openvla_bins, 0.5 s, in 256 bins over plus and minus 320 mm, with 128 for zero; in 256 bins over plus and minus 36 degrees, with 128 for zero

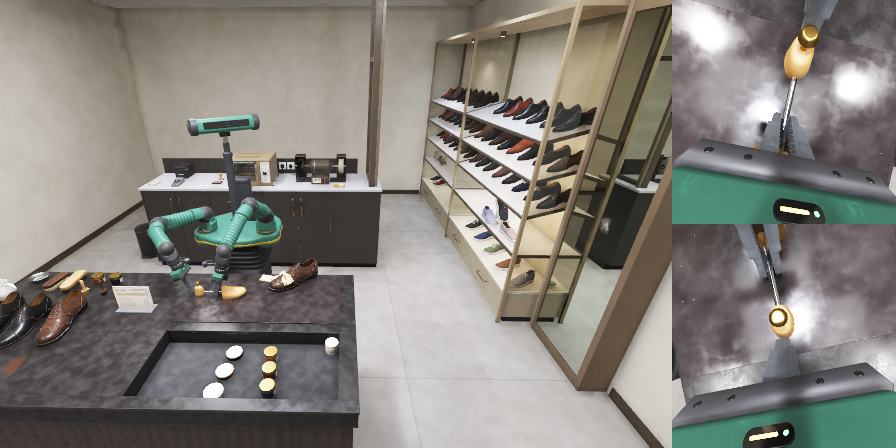R -762 348 1761, 33 86 39, -4 43 -90, 0. L -631 362 1757, -28 86 42, 3 -43 90, 13. Base. Camera 2045, 0 -91 -43

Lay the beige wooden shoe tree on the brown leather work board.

131 128 128 128 128 128 0 128 128 128 128 128 128 0 128 128 128
